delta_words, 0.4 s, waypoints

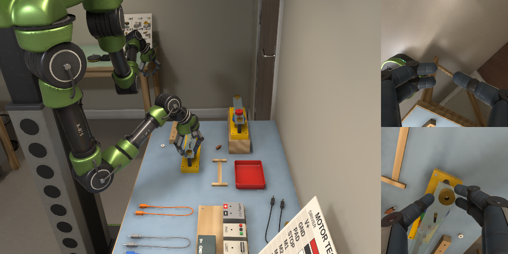R -43 752 1080, 0 100 0, -90 0 -43, 31, tips 0 -25 146, 12 23 147, -12 24 147. L -267 710 1789, 0 100 0, 89 0 46, 22, tips 0 20 130, 12 -19 130, -12 -19 131. Base. Camera 851, -3 51 86, 100 5 0

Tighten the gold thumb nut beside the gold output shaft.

R right 0 tipaway 0 close 15t500508500i500492500m500491500 L right 0 open 1t500500500i500500500m500500500 B500500500
